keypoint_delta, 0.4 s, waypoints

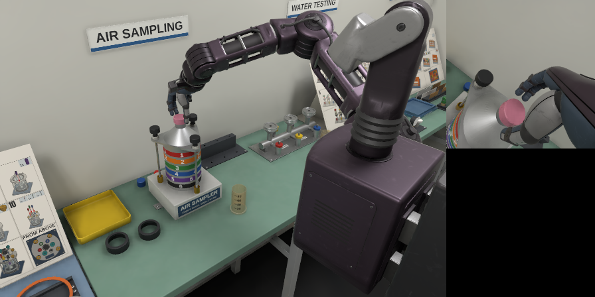R -113 424 823, 0 100 0, -60 0 80, 50, tips 12 8 105, 20 70 106, 5 71 106, -8 34 54, -18 33 49. Base. Camera 1487, 1 54 84, 100 -1 0

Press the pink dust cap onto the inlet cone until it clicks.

R500486501503499494499500502t500500500i500500499m500500499r500500501l501500500 B500500500
